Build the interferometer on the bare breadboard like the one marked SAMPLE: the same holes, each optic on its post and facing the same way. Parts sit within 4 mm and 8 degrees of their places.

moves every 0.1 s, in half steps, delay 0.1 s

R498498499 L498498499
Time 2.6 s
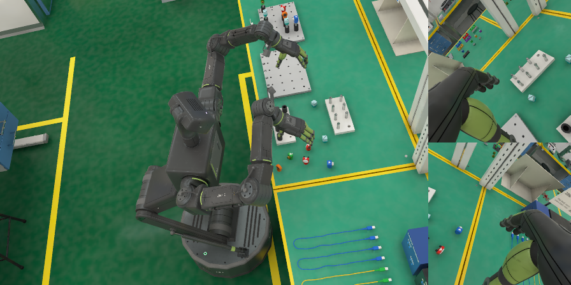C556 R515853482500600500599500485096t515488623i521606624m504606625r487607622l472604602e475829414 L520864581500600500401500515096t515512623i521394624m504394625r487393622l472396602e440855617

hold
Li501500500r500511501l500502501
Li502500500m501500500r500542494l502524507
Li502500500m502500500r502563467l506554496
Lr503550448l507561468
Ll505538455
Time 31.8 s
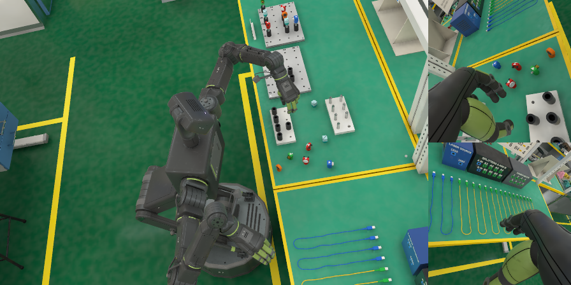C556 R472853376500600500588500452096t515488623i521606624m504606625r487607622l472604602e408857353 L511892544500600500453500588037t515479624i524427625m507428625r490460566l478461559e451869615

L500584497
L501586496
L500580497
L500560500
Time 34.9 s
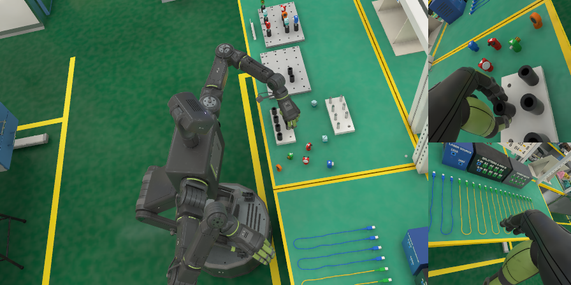C556 R472853376500600500588500452096t515488623i521606624m504606625r487607622l472604602e408857353 L511924545500600500453500589017t515469624i524436626m506438625r490460564l479461558e446872617

Lt501486496i499510497m500508497r500500497
Lt501486496l501499497
Li498510497r500500497
L500496500t501484495l500500498
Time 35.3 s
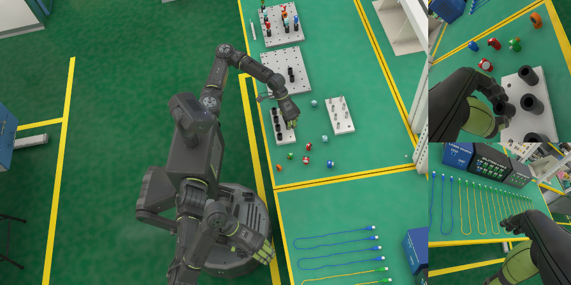C556 R472853376500600500588500452096t515488623i521606624m504606625r487607622l472604602e408857353 L511924545500600500453500589016t515469624i525437625m506438625r491460561l480461555e446872617

L499482502i498510497r500500497l500500498
L500468507t501483495m500508497l500500498
L495462531r499499498l500499498
L489466556i498510497
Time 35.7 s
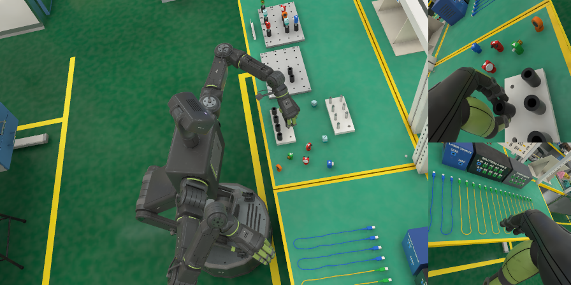C556 R472853376500600500588500452096t515488623i521606624m504606625r487607622l472604602e408857353 L510919548500600500454500589016t515469624i524437625m506438625r490460558l479460552e443871618

L483478584t502482494i498511497l500499499e435492512
L480490602m500509496r500499499l500499499e426496510
L477496609e428498507
L477498609
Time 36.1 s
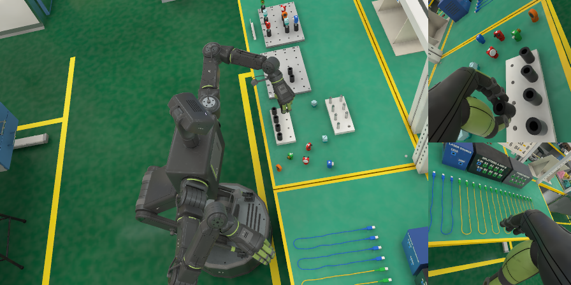C556 R472853376500600500588500452096t515488623i521606624m504606625r487607622l472604602e408858353 L505916569501600500453500588016t515469624i525438626m506438625r490459557l479459551e428870619

L480500609r500498499l500499500
L481500607
L482498606t502484495i498510497m499508497
L482500606
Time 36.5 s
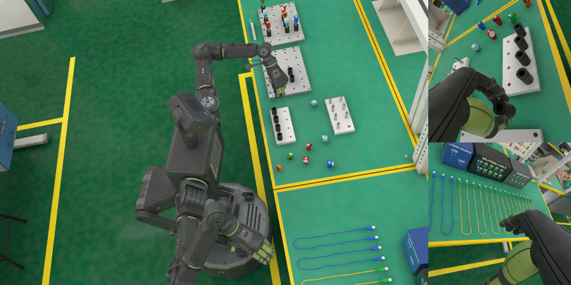C556 R472853376500600500588500452096t515488623i521606624m504606625r487607622l472604602e408858353 L500916593501600500453500588016t515469624i525438626m506438625r490457556l478458551e418869619

L484504600
L485510591t502485495i498509497m500507497e497506500
L490516565e500506500
L496518536e504502501
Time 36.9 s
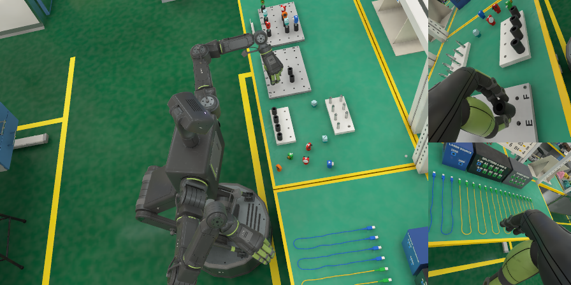C556 R472853376500600500588500452096t515488623i521606624m504606625r487607622l472604602e408858353 L497918612501600499453501589015t515469624i525438626m506438625r490457556l478458551e417869619

L499510514e500502500
hold
Lt502483495i497510497
hold
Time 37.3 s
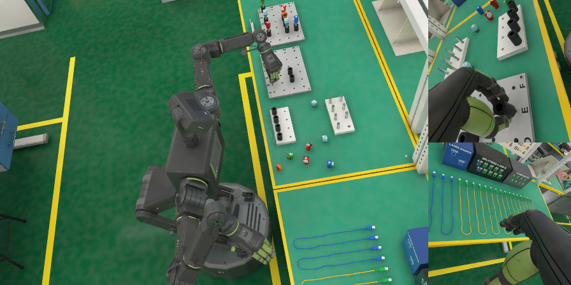C556 R472853376500600500588500452096t515488623i521606624m504606625r487607622l472604602e408857353 L496919614500600500454500589016t515469624i524438626m506438625r490457556l478458551e417870619

hold
hold
hold
L502498497t502485495
hold
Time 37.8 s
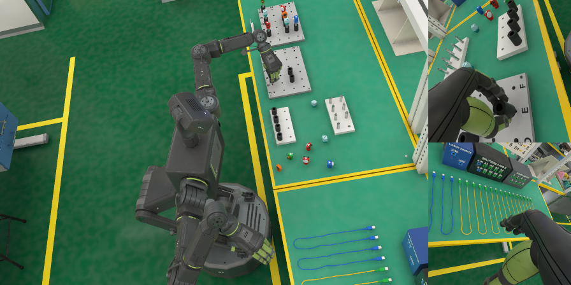C556 R472853376500600500588500452096t515488623i521606624m504606625r487607622l472604602e408858353 L496919614500600500453500588016t515469624i523438626m506438625r490457556l478458551e417869619

hold
hold
L502504494t501484495
L501512491
L502516494
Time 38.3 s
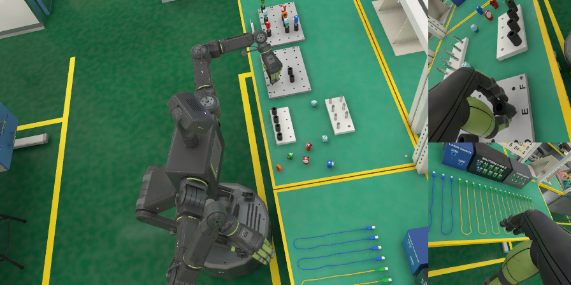C556 R472853376500600500588500452096t515488623i521606624m504606625r487607622l472604602e408858353 L497921613500600500454500589016t515469624i523438626m506438625r490457556l478458551e417869619

L501516498
hold
L501504498t501483495
Li499511496
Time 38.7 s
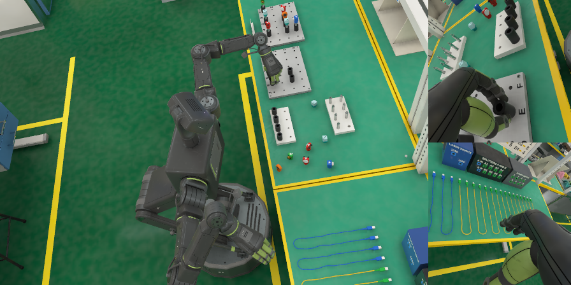C556 R472853376500600500588500452096t515488623i521606624m504606625r487607622l472604602e408858353 L497923613500600500453500589016t515469624i523438626m506439625r490457556l478458551e417869619

hold
L501500498i498510496
L501506498
L501510498
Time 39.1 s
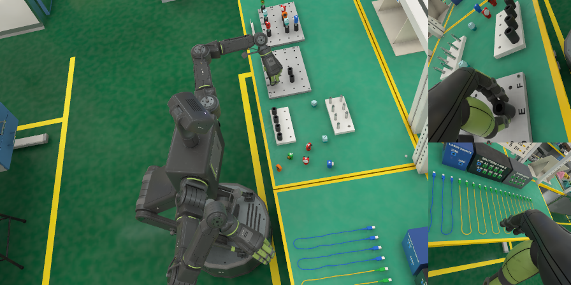C556 R472853376500600500588500452096t515488623i521606624m504606625r487607622l472604602e408857353 L497924613500600500453500589016t514469624i524438625m506439625r490457556l478458551e417869619

L501506498t502482494
L501502498t503481494i498511497m500508497
Lt503480493i498511496
Lt503479493
Lt502484495i499508497m500506497
Lt501495499i500503499m500502499
Lt500501500i500499500m500499500
Lt500503500i499497500m500497500
Lt500505500i499495500m500495500
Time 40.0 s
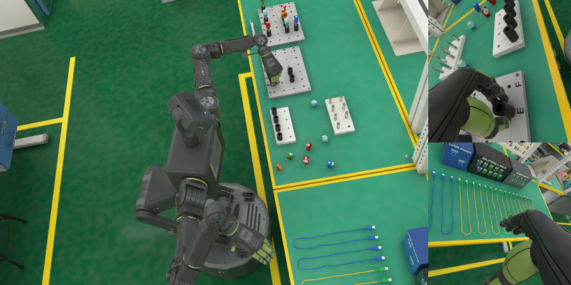C556 R472853376500600500588500452096t515488623i521606624m504606625r487607622l472604602e408858353 L497925613500600500454500589019t514471624i524437625m505437625r490457556l478458551e417870619

Lt501510500i500489500m500489500r500502504l501502502
Lt501507500i500491500r500501503l500501503
L501498498i500495500m501495500r500502507l501502505
Ll500501503
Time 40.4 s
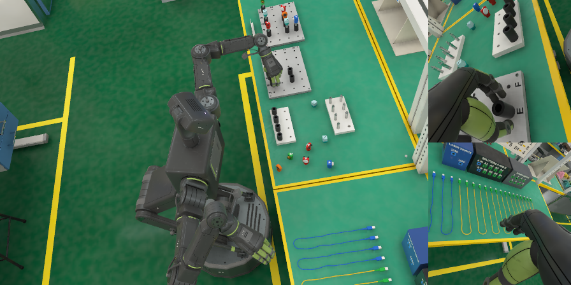C556 R472853376500600500588500452096t515488623i521606624m504606625r487607622l472604602e408858353 L497925613500600500454500589037t515479624i523427625m506427625r490458559l478459553e417870619

Li500501500r500500504l501502503
L501494498r500500502l500501503
L501476498r500500502
L500456493500504500500
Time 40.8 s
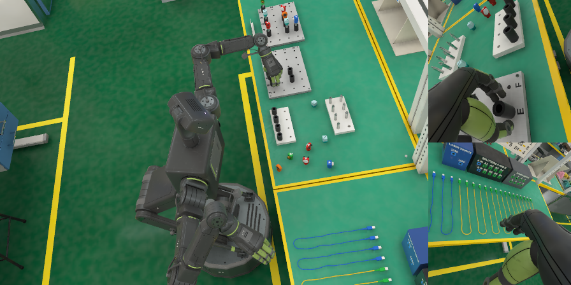C556 R472853376500600500588500452096t515488623i521606624m504606625r487607622l472604602e408858353 L497923613500600500453500588037t515480624i523428625m506427625r490459565l479461558e417869619

L500446466500520500500t500499500r500500501l500500501
L501446434499538502500
L501462407499552502500
L501482394500558500500
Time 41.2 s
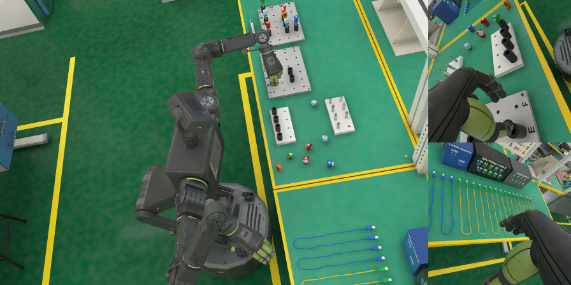C556 R472853376500600500588500452096t515488623i521606624m504606625r487607622l472604602e408857353 L496912600500600500478500597037t515479624i523428625m506427625r490459566l478461559e421869619

L502494390500562500500
L500500391499564502500
L502504392499564502500
L502504395500562500500
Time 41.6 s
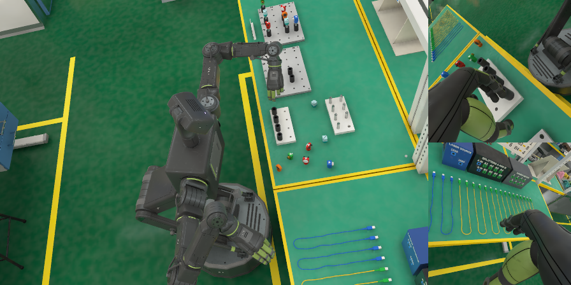C556 R472853376500600500588500452096t515488623i521606624m504606625r487607622l472604602e408857353 L496912576500600500526500597036t515479624i523428625m506427625r490459566l478461559e436870619

L502506400500558500500
L501510407499552502500
L500516433499538502500
L500518463500522500500
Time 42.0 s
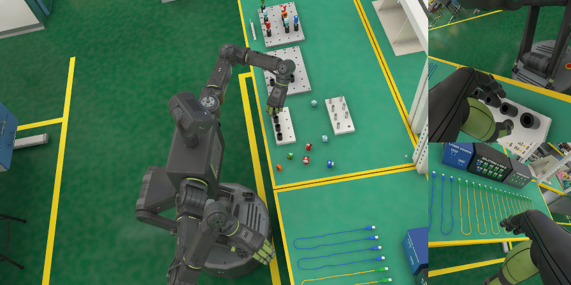C556 R472853376500600500588500452096t515488623i521606624m504606625r487607622l472604602e408857353 L497915557500600500560500580036t515479624i523428625m506427625r490459566l478461559e454872615

L499512484498510499500
hold
L500500500
hold
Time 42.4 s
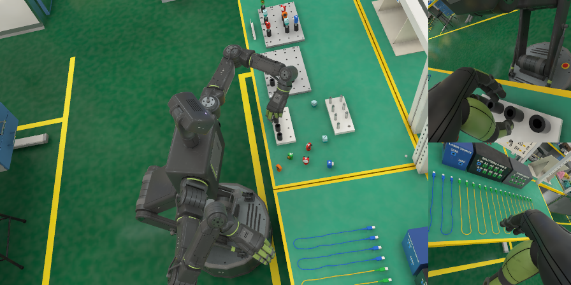C556 R472853376500600500588500452096t515488623i521606624m504606625r487607622l472604602e408857353 L497916555500600500564500577036t515479624i523428625m506427625r490459566l478461559e456872614

hold
hold
hold
L499498502
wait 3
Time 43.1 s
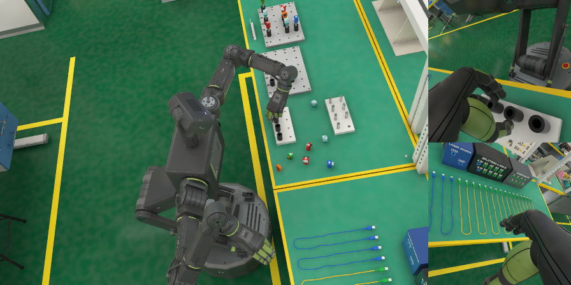C556 R472853376500600500588500452096t515488623i521606624m504606625r487607622l472604602e408858353 L496916555500600500563500577036t515479624i523428625m506427625r490459566l478461559e455872614

L504510505
L507522508
L504528505
L502528501
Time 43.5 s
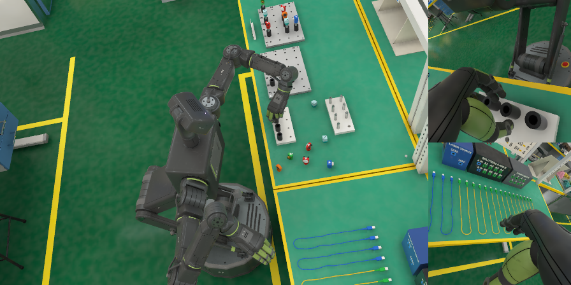C556 R472853376500600500588500452096t515488623i521606624m504606625r487607622l472604602e408858353 L497920556500600500563500577036t515479624i523428625m506427625r490459566l478461559e455873614

L501522498
L501518498
hold
hold
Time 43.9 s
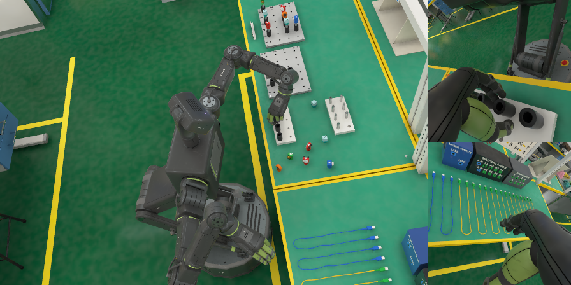C556 R472853376500600500588500452096t515488623i521606624m504606625r487607622l472604602e408858353 L497925556500600500564500577036t515479624i523428625m506427625r490459566l478461559e456874614

hold
Lt500489500i500511500m500512500
hold
L500500500t500498500i500501500m500501500
Lt501492498i500503499m500503499r500500499l501499499
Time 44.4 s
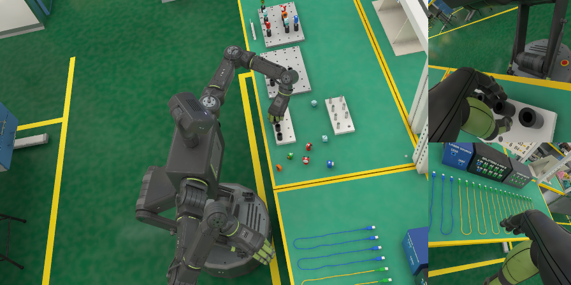C556 R472853376500600500588500452096t515488623i521606624m504606625r487607622l472604602e408857353 L497924556500600500564500577020t515471625i524436626m507436626r490459566l478461559e456874614

Lt501484495i499507498m499506497r500500497l501499498
Lt502479493i499511497m499511496l501500497
Lr500500497l500500497
Li498511497r500500497
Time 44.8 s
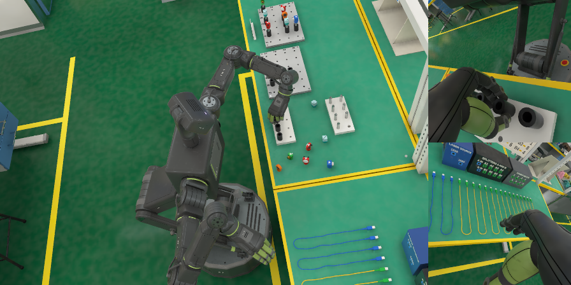C556 R472853376500600500588500452096t515488623i521606624m504606625r487607622l472604602e408857353 L497925556500600500563500577017t515468623i524436625m506437625r490460563l479461557e456874614

Ll500500498
Lt501488497i499508498m500505498r500500497l501499498
Ll501499498
Lr500499497l500499498
